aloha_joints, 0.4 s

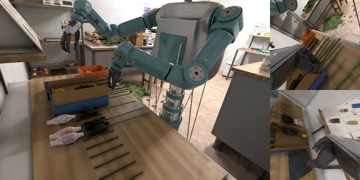R joints 65 29 -33 84 53 -85 -13, 612 -213 1057, 9 -11 -99, 76 65 0, 41, tips 15 19 124, 22 75 126, 4 75 125. L joints 49 11 -47 85 62 -77 -51, 475 -18 903, 14 -2 -99, 12 99 -1, 0, tips 15 -42 123, 21 -50 125, 4 -52 124. Torso joints 338. Base. Camera 767 604 1219, -51 -74 -43, -84 54 7
[0.863, 0.190, -0.825, 1.486, 1.088, -1.349, -0.889, 0.00, 0.015, -0.042, 0.123, 0.021, -0.050, 0.125, 0.004, -0.052, 0.124, 1.132, 0.509, -0.573, 1.468, 0.931, -1.477, -0.235, 0.43, 0.015, 0.019, 0.124, 0.022, 0.075, 0.126, 0.004, 0.075, 0.125, 0.338, 0.000, 0.000, 0.000]

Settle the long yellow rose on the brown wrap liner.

[0.843, 0.189, -0.826, 1.526, 1.020, -1.328, -0.781, 0.00, 0.018, -0.058, 0.117, 0.019, -0.038, 0.120, 0.004, -0.048, 0.122, 1.132, 0.509, -0.573, 1.468, 0.931, -1.476, -0.236, 0.43, 0.015, 0.019, 0.124, 0.022, 0.074, 0.126, 0.004, 0.075, 0.125, 0.338, 0.000, 0.000, 0.000]
